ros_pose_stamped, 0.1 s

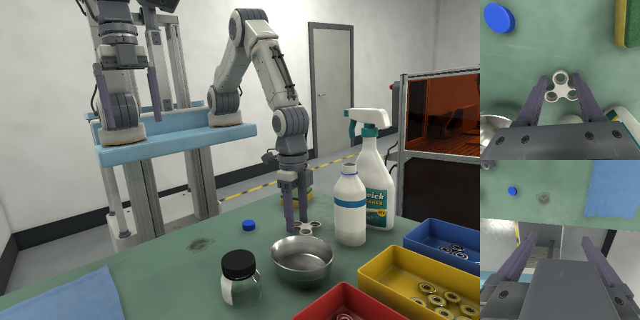R 587 -204 301, 0 0 -100, 0 -100 0, 80. L 730 88 14, 0 0 -100, -20 98 0, 46. Camera 1153 -321 321, -82 52 -23, 55 83 -11
right_pose: {position: {x: 0.5869, y: -0.2040, z: 0.3006}, orientation: {x: 1.000, y: 0.000, z: 0.000, w: 0.000}}
right_gripper: {position: 0.0800}
left_pose: {position: {x: 0.7302, y: 0.0880, z: 0.0136}, orientation: {x: -0.101, y: 0.995, z: 0.002, w: 0.002}}
left_gripper: {position: 0.0461}

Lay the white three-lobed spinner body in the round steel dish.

right_pose: {position: {x: 0.5869, y: -0.2041, z: 0.3005}, orientation: {x: 1.000, y: 0.000, z: 0.000, w: 0.000}}
left_pose: {position: {x: 0.7300, y: 0.0880, z: 0.0130}, orientation: {x: -0.101, y: 0.995, z: 0.002, w: 0.002}}
